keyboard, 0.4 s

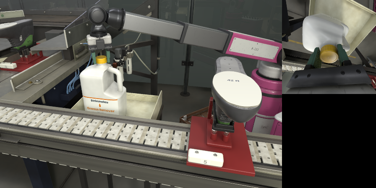R -176 325 931, 0 100 0, 96 0 26, 46. Camera 1322, -1 47 88, 100 2 0

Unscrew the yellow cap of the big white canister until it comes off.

> a1 r1 s1 q34 x10
